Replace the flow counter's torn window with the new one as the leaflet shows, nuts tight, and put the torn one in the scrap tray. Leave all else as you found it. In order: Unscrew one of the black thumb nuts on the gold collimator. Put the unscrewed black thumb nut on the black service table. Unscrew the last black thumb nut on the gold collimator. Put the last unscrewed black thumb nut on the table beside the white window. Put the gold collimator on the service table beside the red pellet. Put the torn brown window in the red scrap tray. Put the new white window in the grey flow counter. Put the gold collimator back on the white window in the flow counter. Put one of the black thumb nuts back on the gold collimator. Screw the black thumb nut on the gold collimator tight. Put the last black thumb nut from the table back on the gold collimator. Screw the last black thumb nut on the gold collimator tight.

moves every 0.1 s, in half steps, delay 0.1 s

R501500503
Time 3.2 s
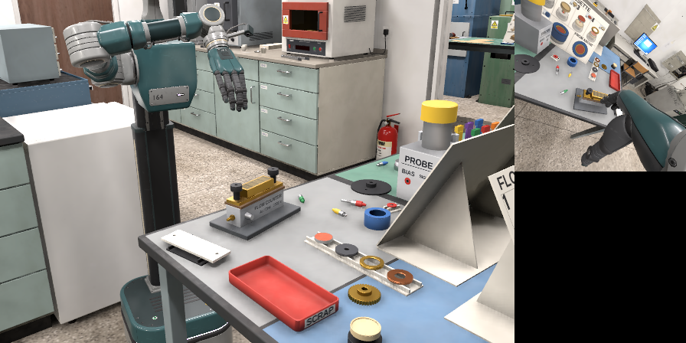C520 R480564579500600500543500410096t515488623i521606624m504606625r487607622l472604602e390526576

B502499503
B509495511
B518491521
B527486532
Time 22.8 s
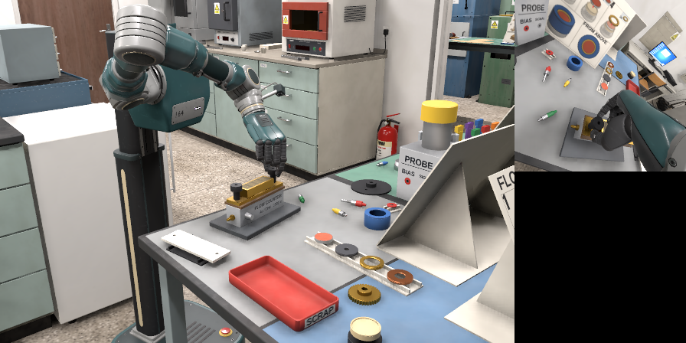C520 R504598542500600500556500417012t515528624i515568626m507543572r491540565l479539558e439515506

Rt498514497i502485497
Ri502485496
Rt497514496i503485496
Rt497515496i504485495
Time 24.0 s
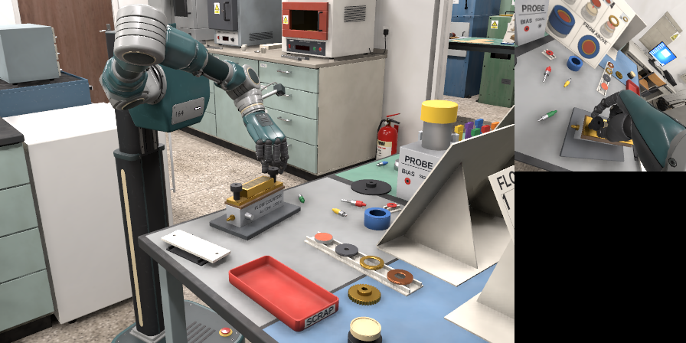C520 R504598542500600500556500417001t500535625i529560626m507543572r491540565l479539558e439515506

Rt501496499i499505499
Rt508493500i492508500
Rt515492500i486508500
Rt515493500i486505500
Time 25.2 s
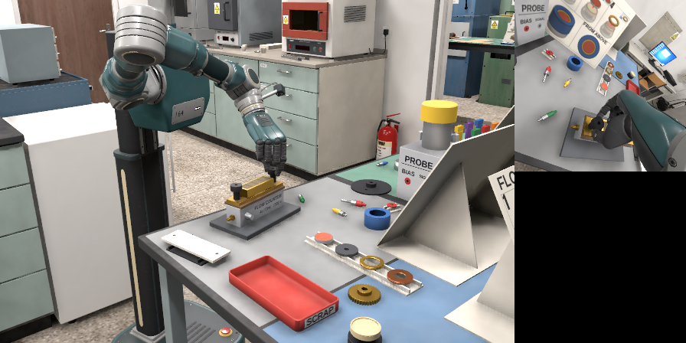C520 R504598542500600500556500417010t512530624i516566626m507543572r491540565l479539558e439515506

Rt498517497i505484496
Rt499518497i504484496
Rt500518497i502484496
Rt502517497i499484495
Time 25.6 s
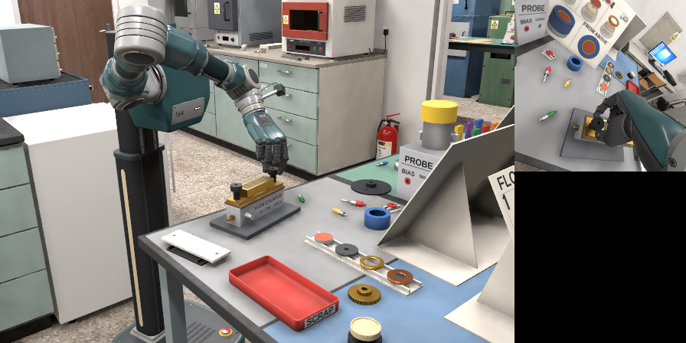C520 R504598542500600500556500417005t505533624i525563626m507543572r491540565l479539558e439515506

Rt497503500i502497500
Rt496500500i503499500
Rt495499500i504501500
Rt499497500i502503500
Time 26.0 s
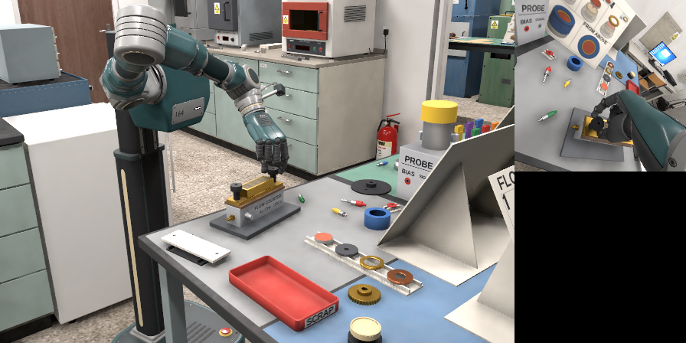C520 R504598542500600500556500417002t499535624i530561626m507543572r491540565l479539558e439515506

Rt505494500i495506500
Rt513492500i488508500
Rt516493500i485506500
Rt512497499i489502499
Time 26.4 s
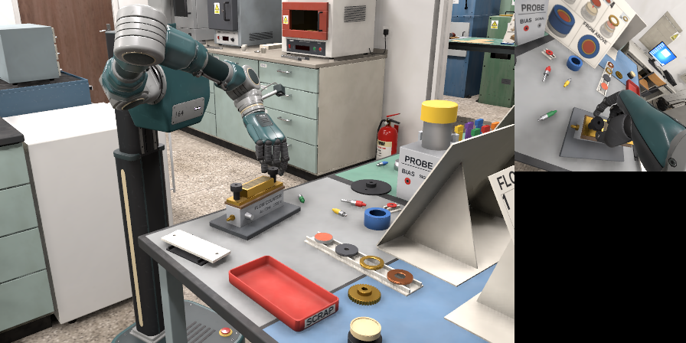C520 R503598542500600500556500417012t507529625i522568626m507543572r491540565l479539558e439515506

Rt506505499i495494499
Rt502513497i500487497
Rt501516497i502484497
Rt498514497
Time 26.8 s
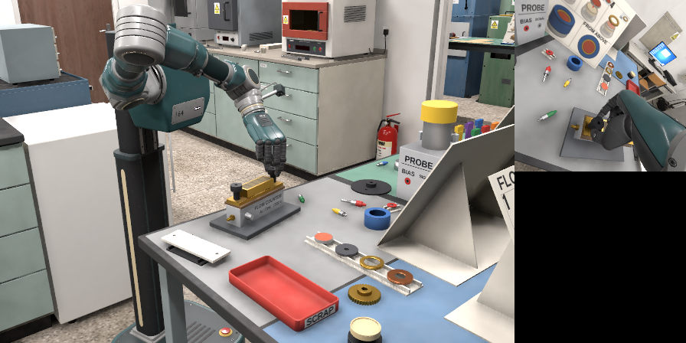C520 R503598542500600500556500417011t515529624i515566625m507543572r491540565l479539558e439515506

Ri503485496
Rt497514496i504485496
Rt497515496i505485495
Rt498517496i505484495
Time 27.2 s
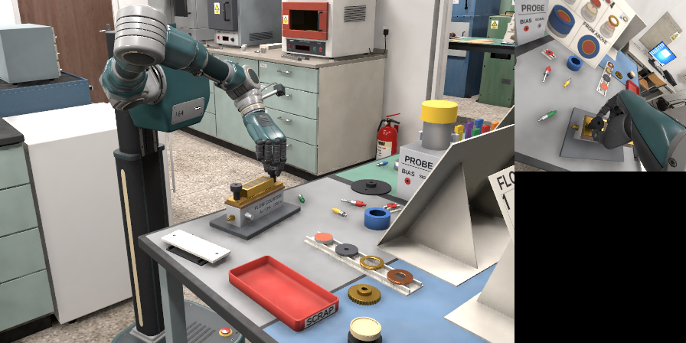C520 R504598542500600500556500417010t511530624i517566626m507543572r491540565l479539558e439515506

Rt499517497i504484496
Rt500518498i502484496
Rt502518498i501484496
Ri499484495
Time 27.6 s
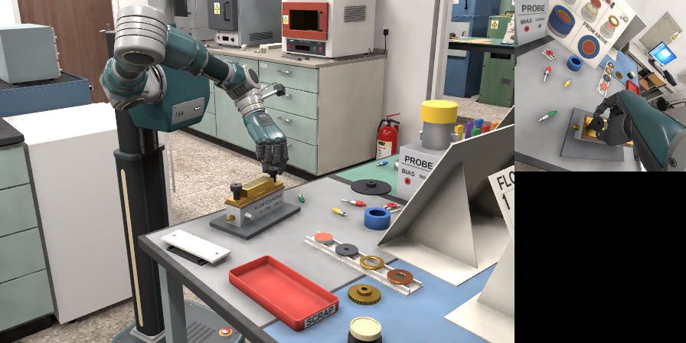C520 R504598542500600500556500417004t503534625i525562626m507543572r491540565l479539558e439515506

Rt497502500i503498500
Rt496498500i504501500
Rt497497500i503502500
Rt502495500i498505500
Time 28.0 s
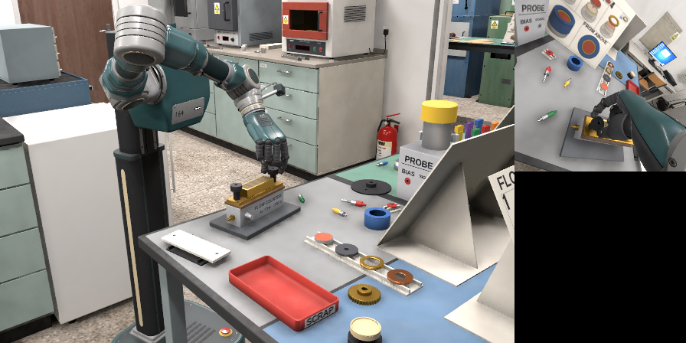C520 R504598542500600500556500417002t499535625i530561626m507543572r491540565l479539558e439515506

Rt509492500i490508500
Rt515492500i485508500
Rt514495499i487504499
Rt509502499i493497499
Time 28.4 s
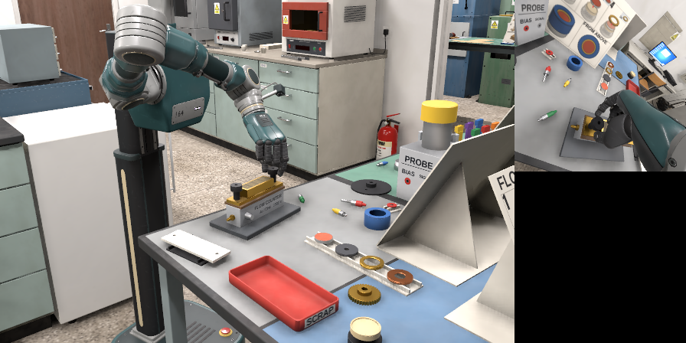C520 R504598542500600500556500417014t510527625i519569626m507543572r491540565l479539558e439515506

Rt504510498i499489498
Rt502515497i502485497
Rt498514497i502485497
hold
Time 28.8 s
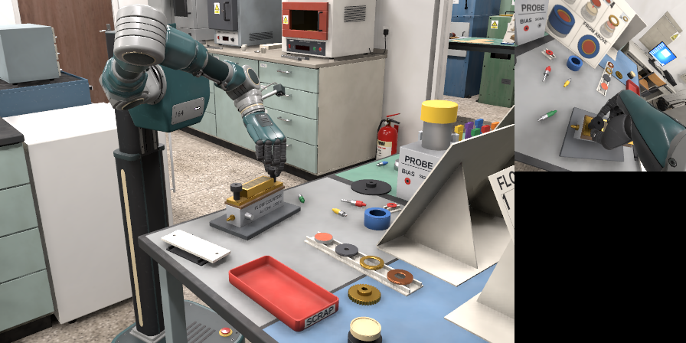C520 R503598542500600500556500417011t515529624i515566625m507543572r491540565l479539558e439515506

Rt497514496i503485496
Rt497515496i504485496
Rt497516496i505485495
Rt498517497i505484496
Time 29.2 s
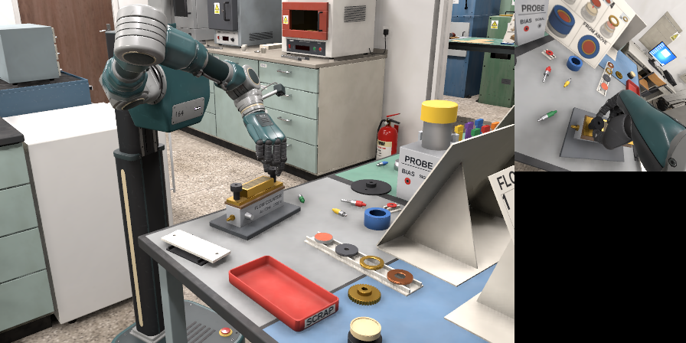C520 R504598542500600500556500417009t510530624i518565626m507543572r491540565l479539558e439515506

Rt499518497i503484496
Rt501518498i501484496
Rt503517498i499484496
Rt497503500i503496500
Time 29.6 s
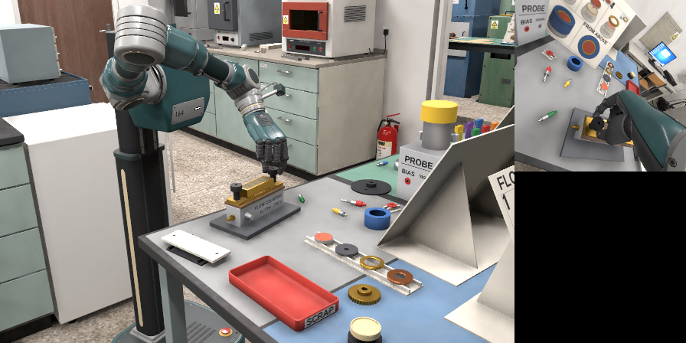C520 R504598542500600500556500417003t503534625i526562626m507543572r491540565l479539558e439515506

Rt496500499i505499499
Rt496499499i505501499
Rt499496499i500504499
Rt506492500i493507500
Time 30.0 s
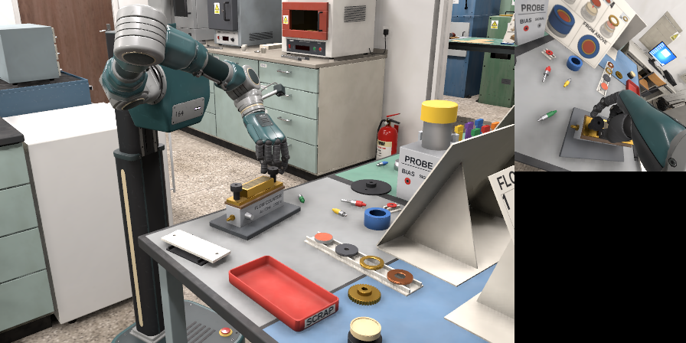C520 R504598542500600500556500417002t498535624i531561625m507543572r491540565l479539558e439515506

Rt514491500i487508500
Rt516493500i486506500
Rt511499500i490500500
Rt505508499i496492499
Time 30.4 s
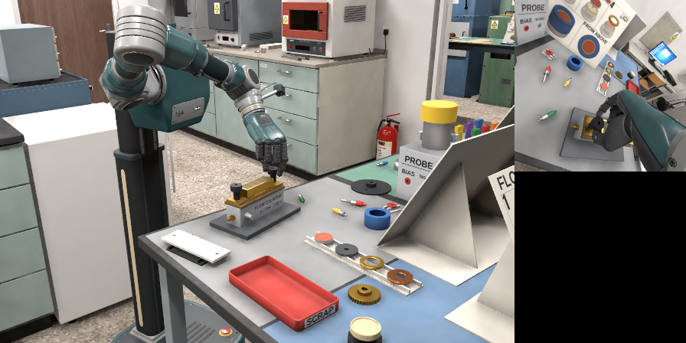C520 R504598542500600500556500417015t513526624i517570626m507543572r491540565l479539558e439515506

Rt502514498i501485498
Rt501515497i502485497
Rt498514496i503485496
hold
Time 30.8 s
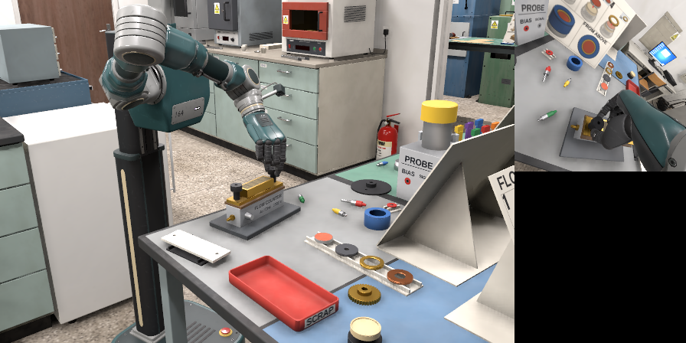C520 R503598542500600500556500417010t515529624i515566626m507543572r491540565l479539558e439515506

Rt497515496i504485495
Rt497516497i505485496
Rt497517497i505484496
Rt499518497i504484496
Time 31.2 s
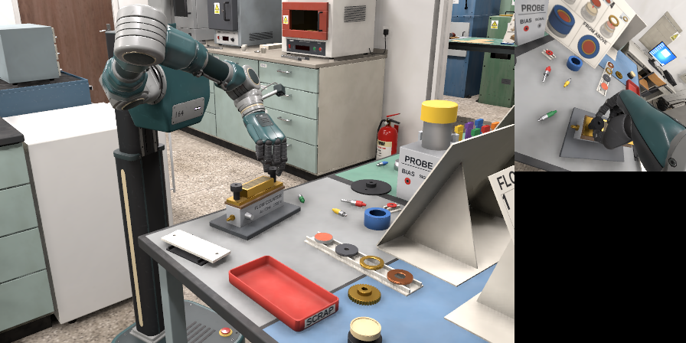C520 R504598542500600500556500417009t509530624i520565626m507543572r491540565l479539558e439515506

Rt500518497i501483495
Ri499484495
Rt504516498i498484496
Rt497501500i504498500
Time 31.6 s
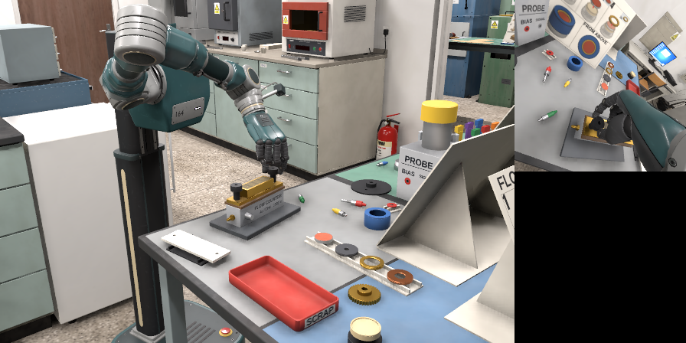C520 R504598542500600500556500417002t502535624i526561626m507543572r491540565l479539558e439515506

Rt496498500i505501500
Rt498497500i502503500
Rt503494500i496506500
Rt511492500i489508500
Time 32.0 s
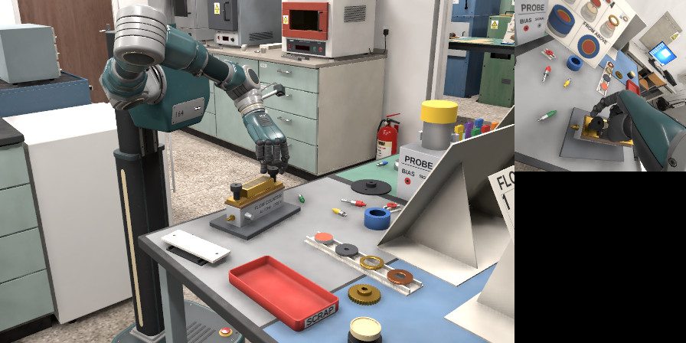C520 R504598542500600500556500417003t498534624i531562626m507543572r491540565l479539558e439515506

Rt516492500i485507500
Rt513496499i488503499
Rt507503499i494496499
Rt503511498i500488498
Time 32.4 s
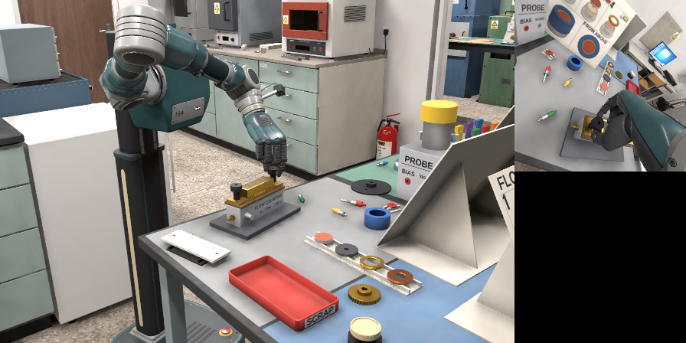C520 R504598542500600500556500417014t514527624i515569626m507543572r491540565l479539558e439515506

Rt502515497i502485497
Rt498514497i502485497
hold
Rt497514497i504485496
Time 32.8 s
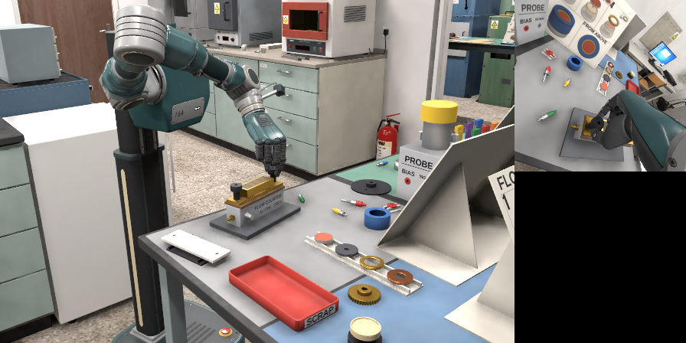C520 R503598542500600500556500417010t514529624i515566626m507543572r491540565l479539558e439515506

Rt497515496
Rt497517496i505484495
Ri504484495
Rt499518497i503484495
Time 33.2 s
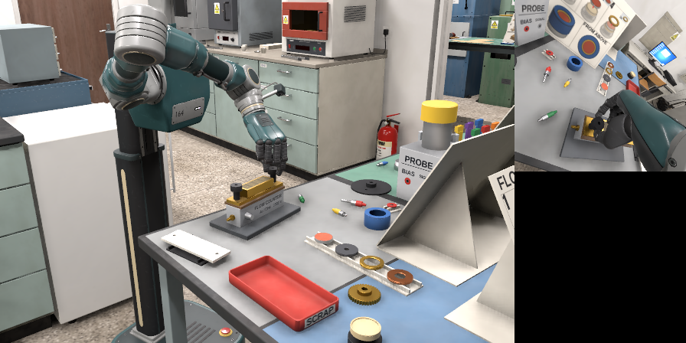C520 R504598542500600500556500417008t508531624i521564626m507543572r491540565l479539558e439515506

Rt501518498i501484496
Ri499484496
Rt497502500i503497500
Rt496499500i504500500
